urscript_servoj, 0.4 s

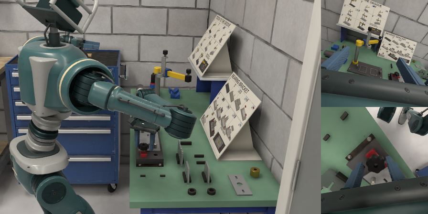R joints 69 51 -88 132 -110 88 -131, 311 -163 69, -1 0 -100, -53 85 1, 52. L joints -2 37 56 126 -85 77 -19, 386 400 357, 87 -48 -12, -47 -88 8, 110. Torso joints 417. Base. Camera -418 -1258 750, 55 75 -36, 82 -58 4
servoj([1.1967, 0.8885, -1.5394, 2.2966, -1.9117, 1.5303, -2.2863]) # right
rq_move(134) # right
servoj([-0.0287, 0.6425, 0.9697, 2.2015, -1.4757, 1.3426, -0.3309]) # left
rq_move(0) # left
set_torso([0.417])
set_base([0.000, 0.000, 0.0000])

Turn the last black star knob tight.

servoj([1.1939, 0.8837, -1.5401, 2.3037, -1.9168, 1.5332, -2.2718]) # right
rq_move(227) # right
